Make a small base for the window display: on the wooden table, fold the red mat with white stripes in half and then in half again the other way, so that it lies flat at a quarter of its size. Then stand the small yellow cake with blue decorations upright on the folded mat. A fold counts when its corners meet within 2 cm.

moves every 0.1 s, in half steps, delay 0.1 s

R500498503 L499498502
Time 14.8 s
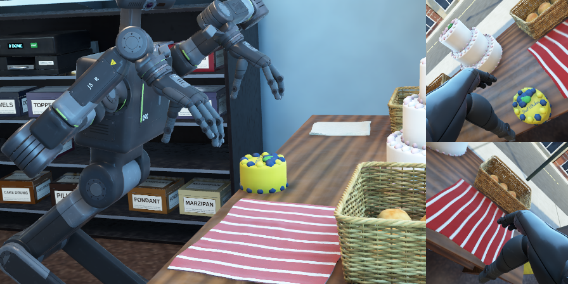C514 R484579581500600500594500466096t515488623i521606624m504606625r487607622l472604602e401580583 L524573666500600500406500534096t515512623i521394624m504394625r487393622l472396602e527522750

R512504508 L504502501500502500500
R535512514500502500500 L515510497500504500500
R554520523498504499500 L528516495500506500500
R561524524498504499500e473342513 L534520495498506499500
R566526525498504499500e501338520 L536522494498506499500
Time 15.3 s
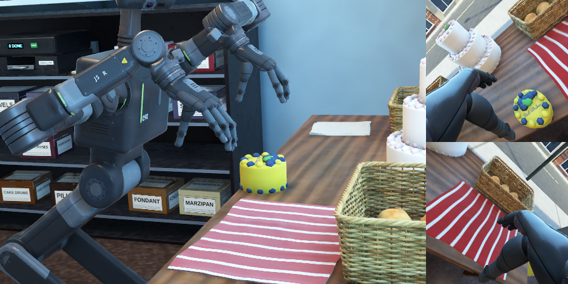C514 R492583583500600500593500464096t515488623i521606624m504606625r487607622l472604602e398568583 L528576665500600500407500537096t515512623i521394624m504394625r487393622l472396602e528524751

R579532531501504498500 L542524491498508499500
R591538536501504496500 L553532488500510500500
R599542538500504497500 L561536484500512500500
R601542539500504497500 L561538484498512499500
R598544540500504497500 L557538486498512499500
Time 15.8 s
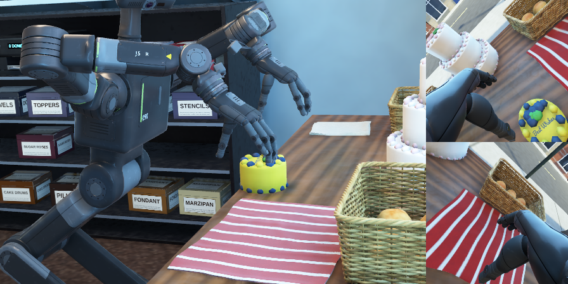C514 R515593591499600499592501461096t515488623i521606624m504606625r487607622l472604602e412532589 L542584661500600500411500545096t515512623i521394624m504394625r487393622l472396602e533531751

R595548540501504496500 L557536486498512499500
R581564535501504496500 L557534486498512499500
R562580527e593522509 L554532486498512499500
R540580518e565544492 L546526487
R519562509e537544487 L535514490498504499500
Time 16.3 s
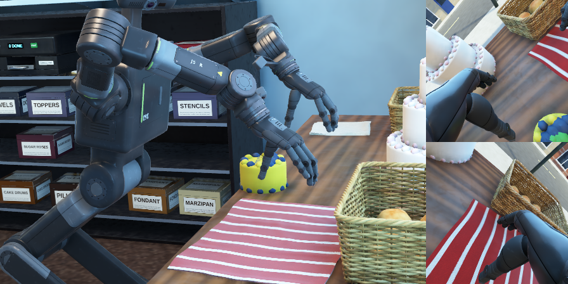C514 R536610599500600500591500458096t515488623i521606624m504606625r487607622l472604602e442526594 L557594657500600500416500555096t515512623i521394624m504394625r487393622l472396602e536541750

R505536504e518528492 L520502496
L507500501
hold
L499496504500500500500
hold
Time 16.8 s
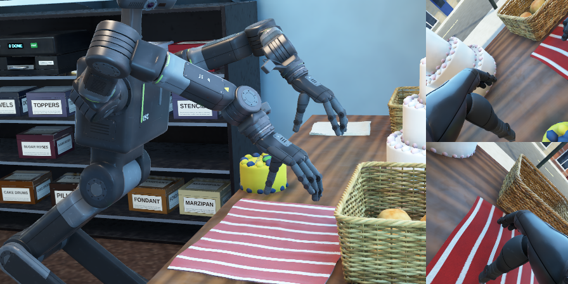C514 R537617600501600500591499458096t515488623i521606624m504606625r487607622l472604602e446532592 L561595655501600499417501556096t515512623i521394624m504394625r487393622l472396602e537543749

L499498502
hold
hold
R497494503 L497496503
hold
hold
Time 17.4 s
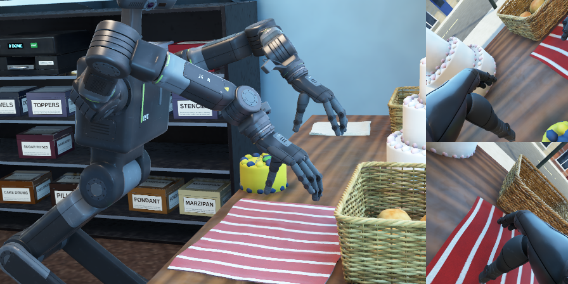C514 R537617600501600500591499458096t515488623i521606624m504606625r487607622l472604602e446532592 L561595655500600500417501556096t515512623i521394624m504394625r487393622l472396602e537543749

hold
R496516507
R494534510
R494542510
R493538508
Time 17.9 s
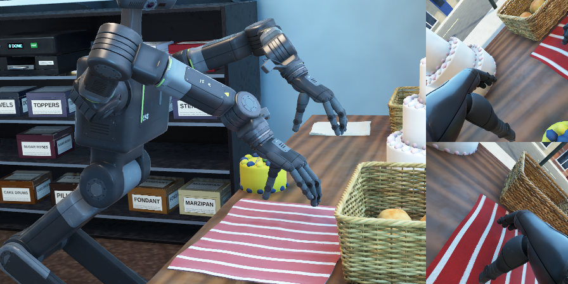C514 R537620601501600500591499458096t515488623i521606624m504606625r487607622l472604602e447534592 L561595655500600500417501556096t515512623i521394624m504394625r487393622l472396602e537543749

R495530506
R498522506
R506514518
R511506533
R513500540
